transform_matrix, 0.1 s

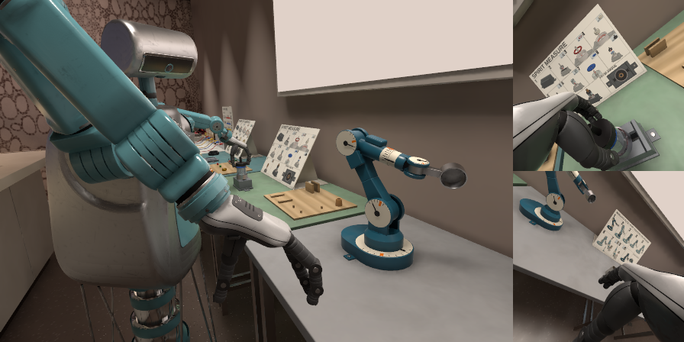R 347 -434 1023, 0 0 -100, 100 0 0, 96, tips 15 -12 123, 21 106 124, 4 106 125. L 238 643 971, -1 0 -100, -84 -54 1, 61, tips 15 -9 124, 21 -84 125, 4 -85 126. Base. Camera 359 -775 1264, -3 97 -23, 100 2 -7
right matrix: -0.001 1.000 0.000 0.347 1.000 0.001 0.000 -0.434 0.000 0.000 -1.000 1.023; gripper: 0.096; thumb: 0.015 -0.012 0.123; index: 0.021 0.106 0.124; middle: 0.004 0.106 0.125
left matrix: 0.541 -0.841 -0.007 0.238 -0.841 -0.541 -0.003 0.643 -0.001 0.008 -1.000 0.971; gripper: 0.061; thumb: 0.015 -0.009 0.124; index: 0.021 -0.084 0.125; middle: 0.004 -0.085 0.126
base: 0.000 0.000 0.000

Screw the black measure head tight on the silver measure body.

left matrix: 0.780 -0.626 -0.002 0.239 -0.626 -0.780 -0.006 0.643 0.002 0.006 -1.000 0.971; thumb: 0.016 -0.008 0.124
